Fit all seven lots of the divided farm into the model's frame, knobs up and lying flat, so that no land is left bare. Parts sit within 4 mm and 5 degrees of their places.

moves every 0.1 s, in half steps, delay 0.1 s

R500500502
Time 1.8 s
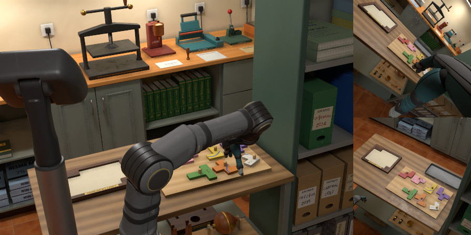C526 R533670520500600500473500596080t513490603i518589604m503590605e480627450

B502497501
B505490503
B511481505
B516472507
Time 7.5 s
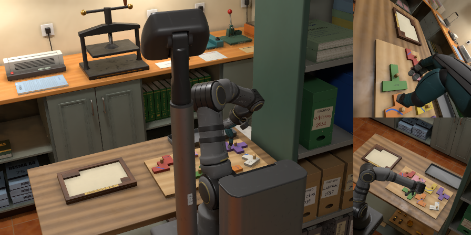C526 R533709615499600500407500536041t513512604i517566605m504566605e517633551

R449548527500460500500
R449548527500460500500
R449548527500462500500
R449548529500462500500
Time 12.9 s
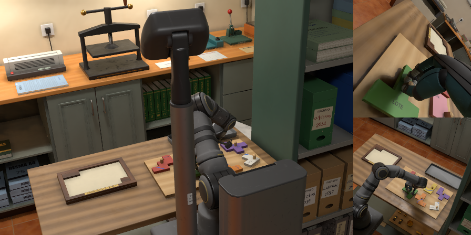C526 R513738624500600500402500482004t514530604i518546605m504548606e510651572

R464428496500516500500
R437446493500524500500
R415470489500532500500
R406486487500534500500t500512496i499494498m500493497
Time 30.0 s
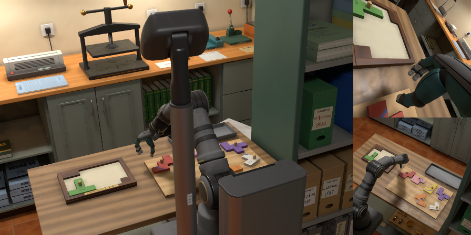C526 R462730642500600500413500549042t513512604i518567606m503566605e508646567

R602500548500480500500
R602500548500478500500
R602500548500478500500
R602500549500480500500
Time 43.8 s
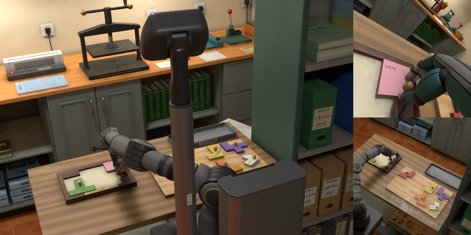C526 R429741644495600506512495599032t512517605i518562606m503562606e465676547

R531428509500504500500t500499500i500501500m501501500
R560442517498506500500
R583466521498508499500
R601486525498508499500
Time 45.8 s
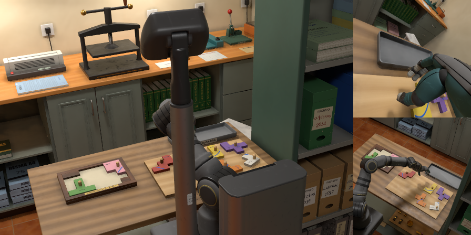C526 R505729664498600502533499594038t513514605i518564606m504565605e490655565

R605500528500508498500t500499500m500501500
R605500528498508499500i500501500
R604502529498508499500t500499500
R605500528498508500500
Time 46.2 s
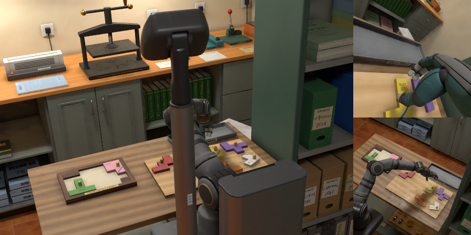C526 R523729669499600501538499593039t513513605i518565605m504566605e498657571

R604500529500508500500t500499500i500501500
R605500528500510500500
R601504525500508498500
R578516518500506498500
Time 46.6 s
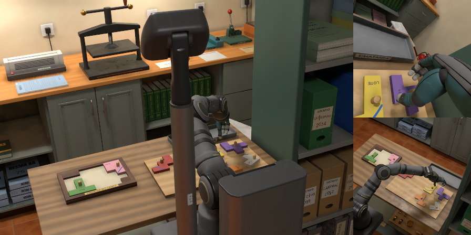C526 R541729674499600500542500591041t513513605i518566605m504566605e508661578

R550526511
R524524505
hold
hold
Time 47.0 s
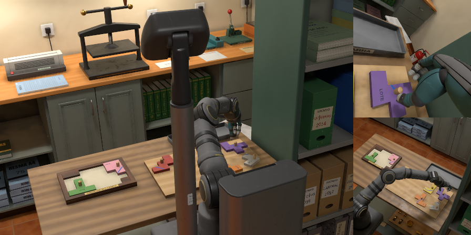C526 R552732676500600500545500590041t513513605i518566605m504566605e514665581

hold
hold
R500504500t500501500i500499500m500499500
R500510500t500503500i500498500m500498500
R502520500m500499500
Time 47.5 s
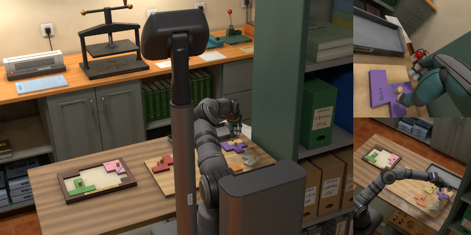C526 R552733676500600500545500590041t513513605i518566605m504566605e514666582

R502528500t500506499i500497500m500499500
R502532500t500504500i500496500m500496500
R500532500t500501500i500499500m499500500
R500526500t500505500i500497500m500498500
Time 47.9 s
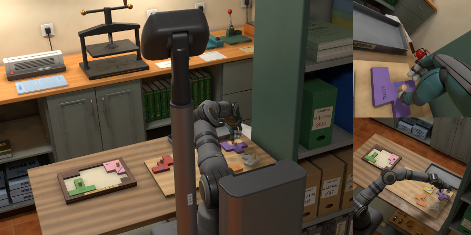C526 R552737676500600500545500590033t513517604i518563605m504564605e515667582

R500520500t500502500i500497500m500497500
R500512500t500502500i500498500m500499500
R500506500m500499500
Rt500501500
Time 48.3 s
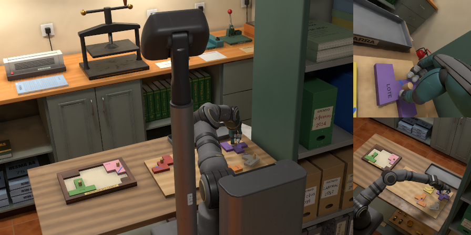C526 R552741676500600500545500590028t513520604i518560605m504561605e515669583

Rt500506499i500497500m500498500
Rt500504500i500496500m500496500
Rt500503500m500496500
Rt500502500i500496500m500496500
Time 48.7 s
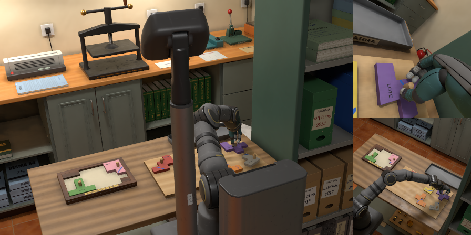C526 R552741676500600500545500590022t513524604i518557605m504559605e515669583

Rt500503500i500496500m500496500
Ri500496500m500496500
Rt500503500i500496500m500496500
Rt500503500i500496500m500496500
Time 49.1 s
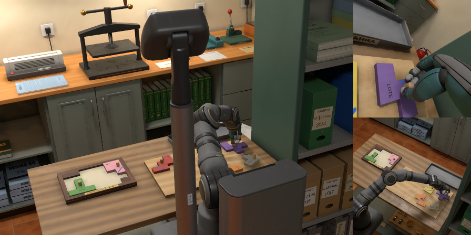C526 R552741676500600500545500590014t513526604i518553605m504554605e515669583

Rt499503500i500496500m500496500
Rt499503500i500496500m500496500
Rt500504500i500496500m500495500
Rt500499500i500495500m500501500
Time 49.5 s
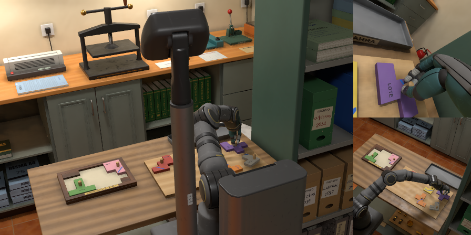C526 R552741676500600500545500590008t513529604i518548605m504550605e515669583

Ri500495500m500501500
Rt500503499i500499499m500498499
Rt501509498i499498499m500496499
Rt500506499i499500499
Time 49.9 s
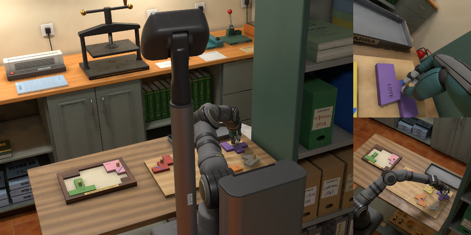C526 R552741676500600500545500590006t513528604i518545605m504550605e515669583

Ri500499499
Ri500498499
hold
Ri500499500
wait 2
R500496500
R500492500
R500486500
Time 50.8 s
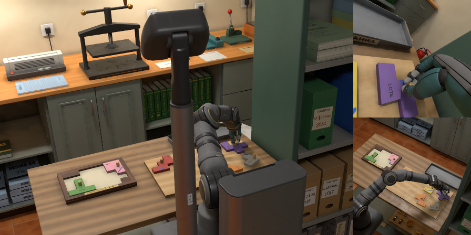C526 R552741676500600500545500590005t513530604i518545605m503550606e515669583

R500482498
R500484498
R501486498
R502492500500502500500
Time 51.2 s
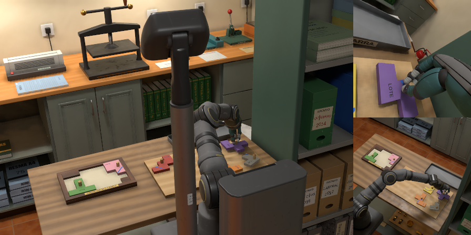C526 R552739676500600500545500590005t513530604i518545605m503550606e515668583

hold
hold
Rt499504499m500496499
hold
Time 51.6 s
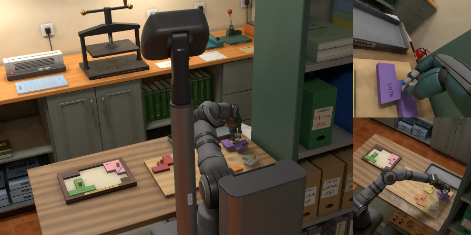C526 R552738676500600500545500589005t513530604i518545605m503550606e515667582

hold
hold
R500498500
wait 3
Rm501496498
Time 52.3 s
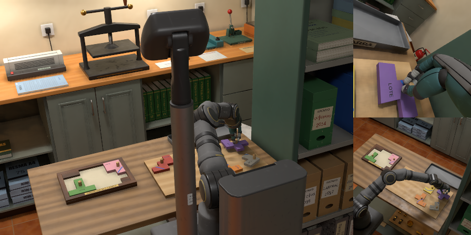C526 R552738676500600500545500589004t513530605i518544605m503549606e515667582

hold
hold
hold
hold
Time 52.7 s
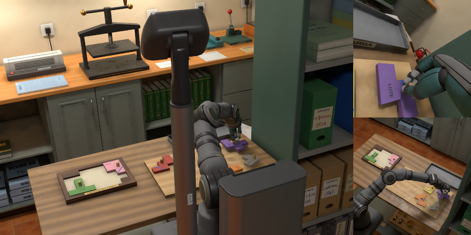C526 R552738676500600500545500589005t513530605i518544605m504549606e515667582

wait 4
Rt498505498
hold
hold
hold
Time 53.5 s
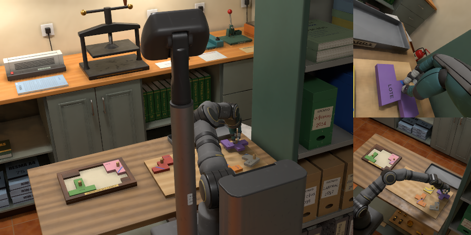C526 R552738676500600500545500589004t512530604i518544605m504550606e515667582

hold
hold
hold
R500502500
R500506500
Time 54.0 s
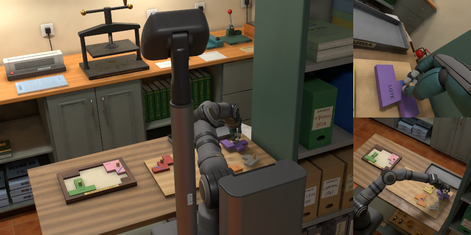C526 R552738676500600500545500589005t512530604i518544605m504550606e515667582

R500512500
R500516500
R500514500
R500512500
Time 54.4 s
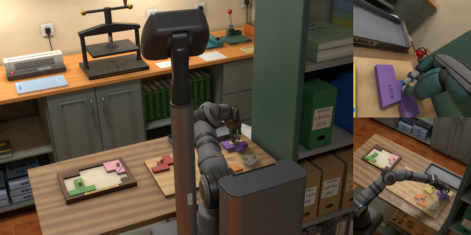C526 R552740676500600500545500589005t512530604i518544605m504550606e515668583

Rt500505499
Rt500504499m500496498
Rt500501500m500499500
Rt500499500i500501500m500501500
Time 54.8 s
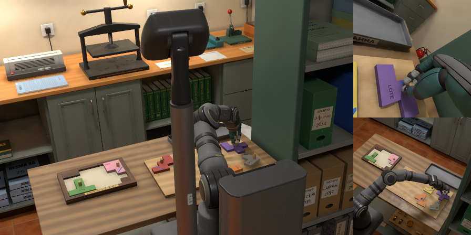C526 R552741676500600500545500589006t512528605i518545605m504551606e515669583

Rt500499500i500502500m500502500
Rt500498500i500503500m500502500
Rt500498500i500503500m500503500
Rt500494500i500508501m500505500
Rt500492500i500511501m500507500
Ri500510501
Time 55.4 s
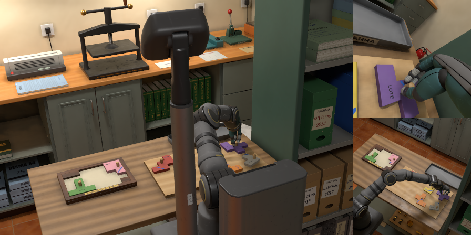C526 R552741676500600500545500589015t512525605i518550605m504555606e515669583

Rm500503499
Ri500503500
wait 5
R506500499
R508500498
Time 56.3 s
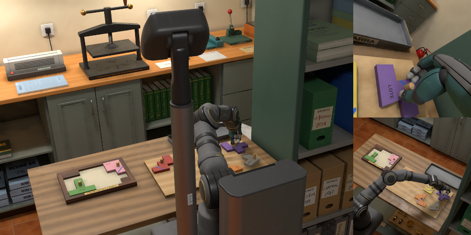C526 R552741676500600500545500589027t512520605i518559606m504559605e515669583

R507500496
hold
hold
R500500500
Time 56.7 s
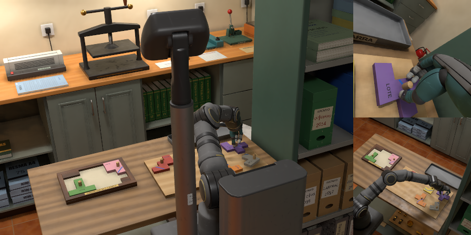C526 R553741676500600500545500589027t512520605i518559606m504559605e515669583

Rt500504500i500497500m500498500
Rt500506500i500494500m500496500
Rm500496500
Rt500505500i500494500m500496500
Rt500505500i500494500m500496500
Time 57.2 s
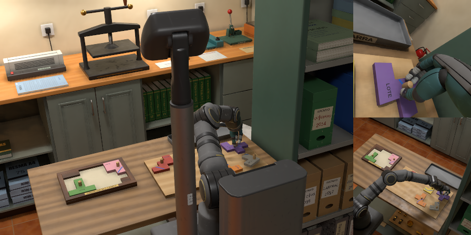C526 R553741676500600500545500589017t512525605i518554606m504555605e515669583

Rt500505500i500495500m500496500
Rt500505500m500496500
Rt500500499m500496500
Rt501504499i500496499m499500500
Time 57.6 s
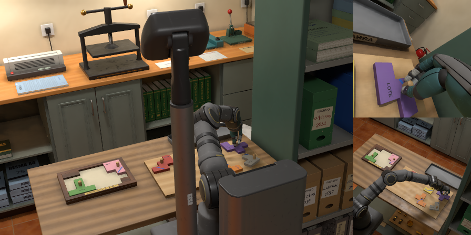C526 R553741676500600500545500589009t512529605i518549606m504551605e515669583

Rt501505498i499495498m500501499
Rt501507498i499495498m500500499
hold
Ri500496499
Rt501506499m500498500
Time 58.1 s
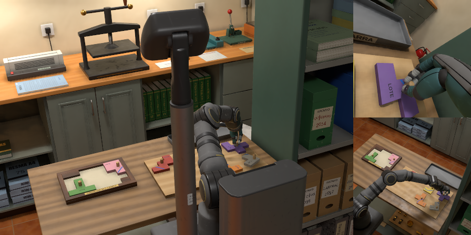C526 R553741676500600500545500589006t513530604i517547605m503551604e515669583

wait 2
Rt500506498i500496499m500497499
hold
Rt500507498
hold
Rt501506498
hold
R500496500
R500494500
R500490500
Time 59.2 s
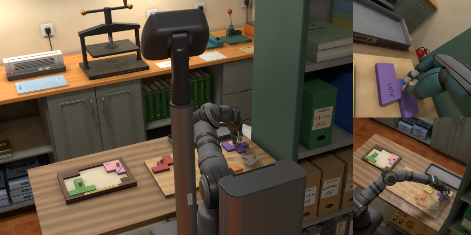C526 R553741676500600500545500589005t513531604i518546605m503551605e515669583

R500488500
R500488500
R500488500
R502490500
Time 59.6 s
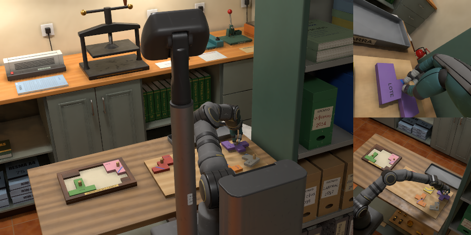C526 R553740676500600500545500589005t513531604i518546605m503551605e515668583

R502492500
hold
hold
R500498500
hold
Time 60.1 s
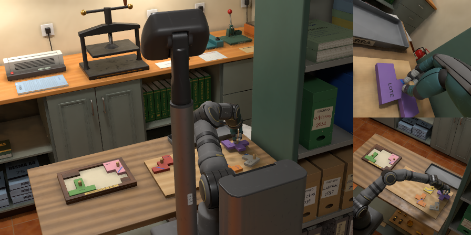C526 R553738676500600500545500589005t513531604i518546605m503551605e515667582

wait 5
Rt500505499i499497499m501496498
hold
hold
hold
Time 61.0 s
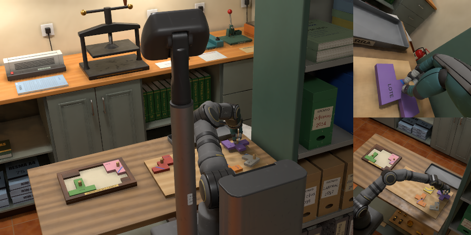C526 R553738676500600500545500589005t512530605i518546605m504550605e515667582

hold
Ri500498499m500497499
R500498500
R500496500t500505498i500499499m500498499
R500494500
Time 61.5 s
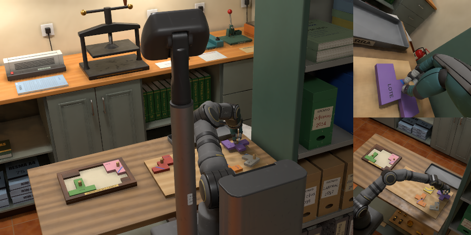C526 R553738676500600500545500589005t512530605i518546605m504550605e515667582

R500492500t500504499i500499500
R500490500
R500488500
R500488500
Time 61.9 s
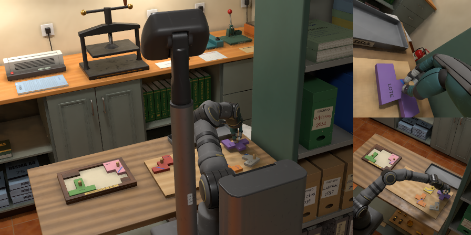C526 R553737676500600500545500589006t512530604i518547605m504551605e515667582

R500488500
R500490500
R500492500
hold
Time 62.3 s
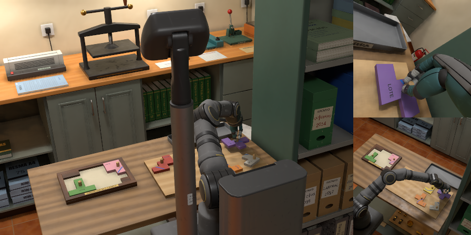C526 R553736676500600500545500589006t512530605i518546605m504551605e515666582

hold
R500498500
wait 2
R500484500
R496472499e490490494
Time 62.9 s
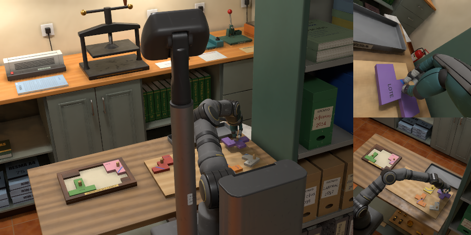C526 R553735676500600500545500589006t512530605i518546605m504551605e515666582

R477464491500496500500e480476484
R454468480500492500500e468464477
R436478472500484500500e468454469
R427488468500476502500e473452465
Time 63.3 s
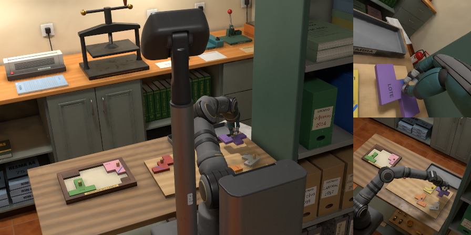C526 R548730674500600501543499590006t512530605i518546605m504551605e512662580

R422496467500470502500e483452465
R422498465499468502500
R420498466498468500500
R422498465498468500500
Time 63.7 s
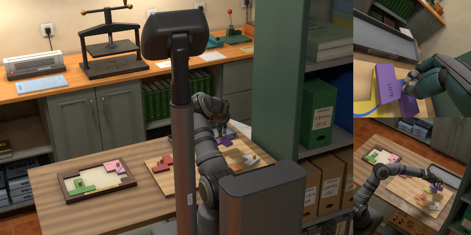C526 R535729668499600501527500596006t512530605i518546605m504551605e509654574

R422498467498468500500t501504498
R422498467499468502500
R423498469499468502500t501504499
R422500467499470502500
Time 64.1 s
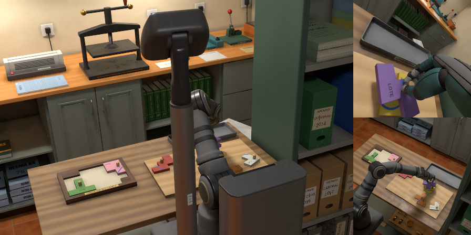C526 R522729662499600500508500600006t513530604i518546605m504550605e508648568

R422500467498470500500
R422500467498468500500
R423498469498468500500
R423500469499468502500
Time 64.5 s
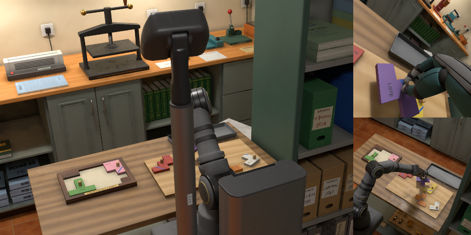C526 R508729657499600499490501599006t513530605i518547606m504550605e509643564

R423500469499468502500
R423500469499468502500
R423500469498468500500
R423500469498468500500
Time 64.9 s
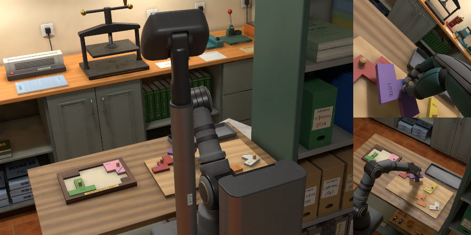C526 R495729651498600498471501596006t513530605i518547606m504550605e510641562

R423498469498468500500
R422498467499470502500
R422500467499470502500
R422500465499468502500
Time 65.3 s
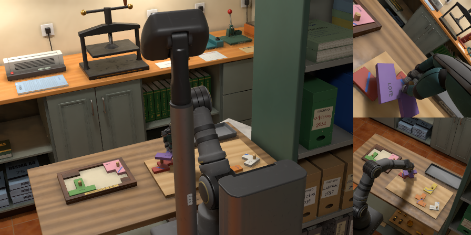C526 R481729646498600497454502589006t513530605i518547606m504550605e509640560

R422500467498468500500
R424498467498468500500e481504498
R425500469498468500500
R423500469498468500500
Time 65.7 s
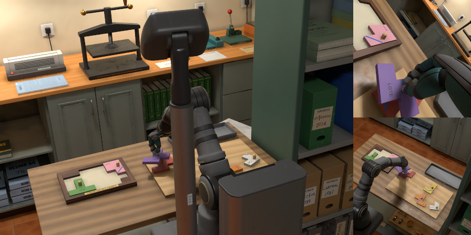C526 R468729640499600496438503578006t513530605i518547606m504550605e507640560

R423500469498468500500
R422498467498468500500
R422498467499470502500
R422498467499470502500
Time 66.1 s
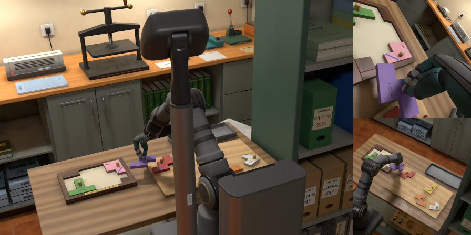C526 R455729635500600495424503565006t513530605i518547606m504550605e504642560

R422500467500468500500
R425500469500468500500
R425500469500474500500
R425502469498480500500
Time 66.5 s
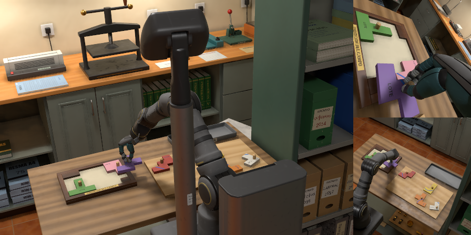C526 R441729629501600494413503550006t513530605i518547606m504550605e500644561

R429514470
R439526476
R461536485500498502500
R482536494
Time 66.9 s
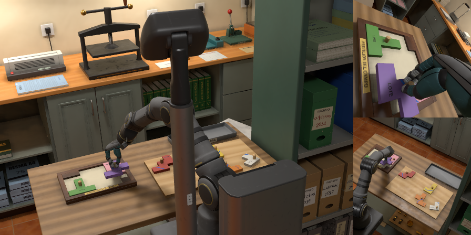C526 R429732624501600494410504544006t513530605i518547606m504550605e495648562

R496526499
R500512500
hold
hold
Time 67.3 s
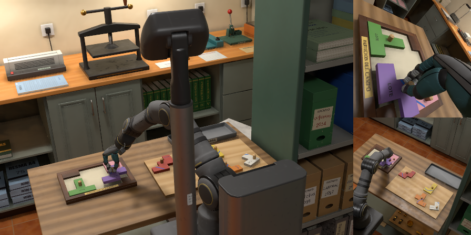C526 R428736624501600494410503543006t513530605i518547606m504550605e493650564

hold
R502500501t499503499
R502504501499496502500
R502508501497494503500
R503510503497494503500
